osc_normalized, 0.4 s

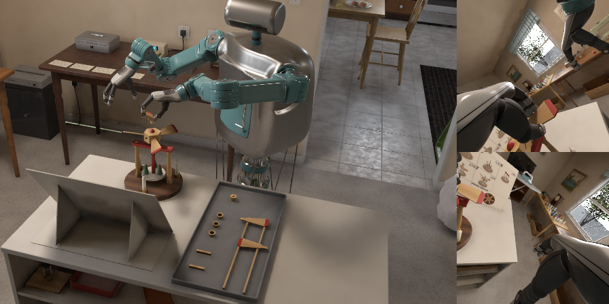R 484 -296 230, 0 0 -100, 100 0 0, 96, tips 15 -12 123, 21 106 124, 4 106 125. L 463 -82 251, 47 -14 -87, -84 22 -49, 26, tips 15 -26 124, 21 -68 125, 4 -67 125. Base. Camera 1205 1465 1157, -50 -69 -53, -83 56 6

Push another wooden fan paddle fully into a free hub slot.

[0.000, 0.000, 0.000, 0.000, 0.000, 0.000, -1.00, 0.000, 0.000, 0.000, 0.000, 0.000, 0.000, 0.000, 0.000, 0.000, 0.005, -0.019, -0.145, -0.005, -0.059, -0.089, 0.77, 0.000, 0.000, 0.000, 0.000, 0.000, 0.000, 0.000, 0.000, 0.000, 0.000, 0.000, 0.000]
